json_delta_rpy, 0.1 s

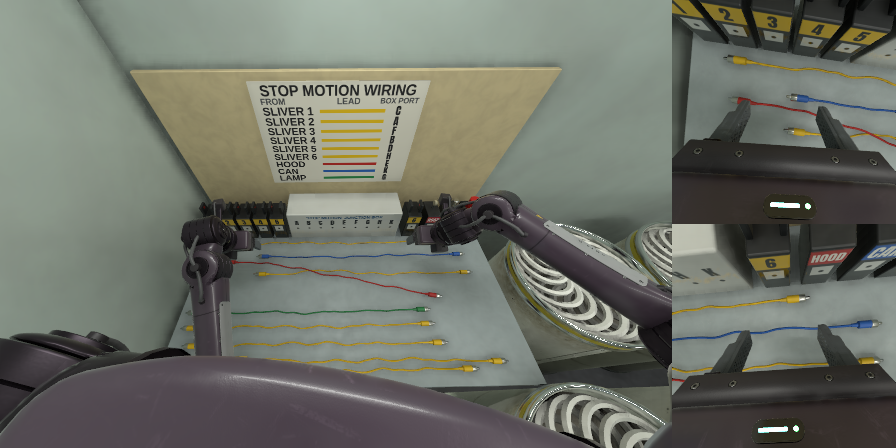R 556 -188 101, 41 8 -91, 19 -98 0, 80. L 432 349 111, 40 10 -91, 24 -97 0, 80. Base. Head 10 52. Camera 129 13 682, 60 11 -79, 17 -98 0

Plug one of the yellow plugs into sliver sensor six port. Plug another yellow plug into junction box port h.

{"right": {"position": {"x": 1.3, "y": 1.9, "z": -1.4}}, "left": {"position": {"x": 1.2, "y": 6.6, "z": -0.6}}}
